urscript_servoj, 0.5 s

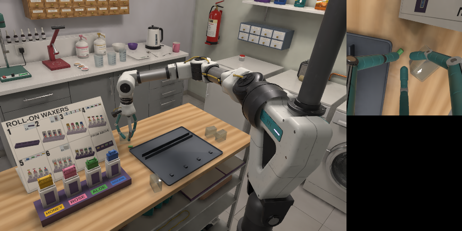R joints 52 79 -62 78 -95 78 -109, 460 -565 62, 0 -1 -100, 28 -96 1, 22, tips 0 -17 199, 15 9 200, -15 9 199. Torso joints 442. Base. Camera 395 517 811, -13 -86 -49, -99 11 6
servoj([0.9032, 1.3833, -1.0870, 1.3584, -1.6608, 1.3682, -1.8993])
rq_move(223)
set_thumb([0.000, -0.017, 0.199])
set_index([0.015, 0.009, 0.200])
set_middle([-0.015, 0.009, 0.199])
set_torso([0.442])
set_base([0.000, 0.000, 0.0000])

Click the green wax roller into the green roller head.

servoj([0.8919, 1.3757, -1.0920, 1.3551, -1.6624, 1.3530, -1.8870])
set_index([0.016, 0.009, 0.200])
set_base([0.000, 0.000, 0.0003])
